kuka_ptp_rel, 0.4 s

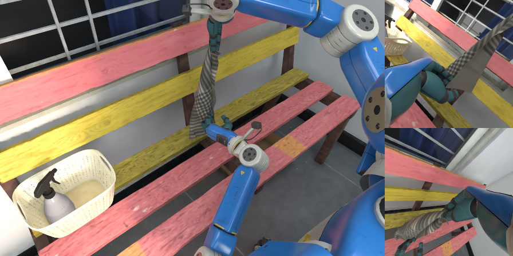R joints 115 46 -80 73 79 -106 89, 644 -136 462, 0 0 -100, 69 -72 0, 0, tips 16 42 126, 22 53 126, 4 49 126. L joints 30 2 -49 106 -40 -72 137, 584 -123 222, 72 -67 -20, -68 -73 0, 27, tips 15 -26 124, 21 -68 126, 5 -67 125. Torso joints 298. Base. Camera 113 395 866, 53 -46 -71, -64 -77 2

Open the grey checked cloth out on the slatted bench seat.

; hold
